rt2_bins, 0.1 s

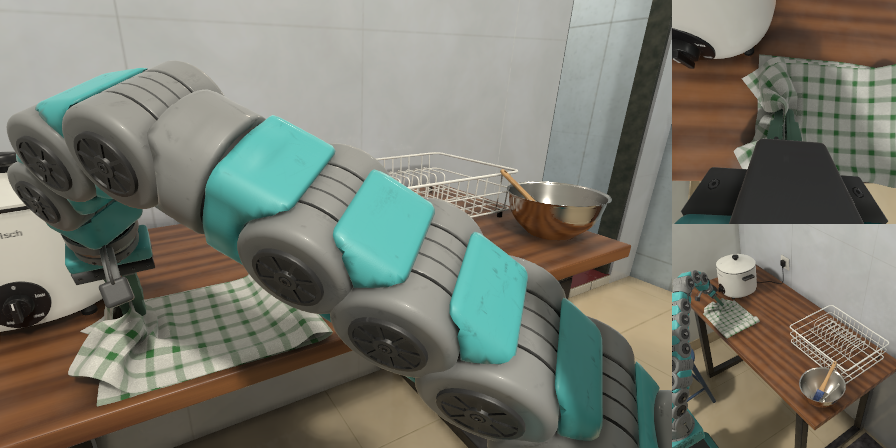R 592 387 56, 47 -5 -88, -2 -100 4, 3. Camera 61 345 341, 84 -42 -34, -45 -89 -1

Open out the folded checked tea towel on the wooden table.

0 128 126 129 128 128 128 236
